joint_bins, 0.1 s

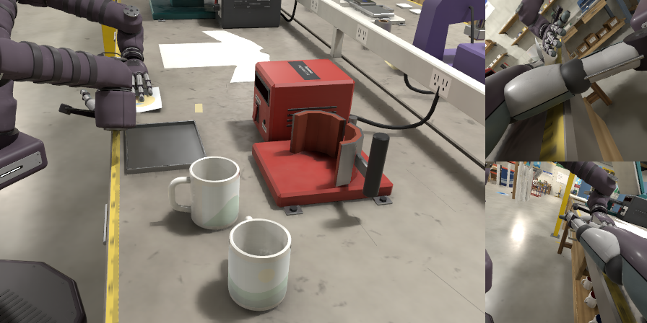R joints -19 67 42 85 14 58 -75, 284 288 843, -53 6 -85, -52 76 38, 32, tips 61 118 82, 27 160 110, 4 170 117, -18 161 111, -41 138 95. L joints -30 -59 -79 119 -10 66 -99, 213 491 813, 33 -27 -90, -61 67 -42, 114, tips 135 12 32, 27 -161 108, 5 -173 114, -18 -162 111, -41 -136 96. Torso joints 424. Camera 1119 -381 1366, -45 74 -50, 84 54 3

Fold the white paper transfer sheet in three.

128 129 128 128 128 128 128 71 128 128 128 128 128 128 128 128 128 128 128 128 128 127 129 128 128 128 128 128 128 128 255 128 128 128 128 128 128 128 128 128 128 128 128 128 128 128 128
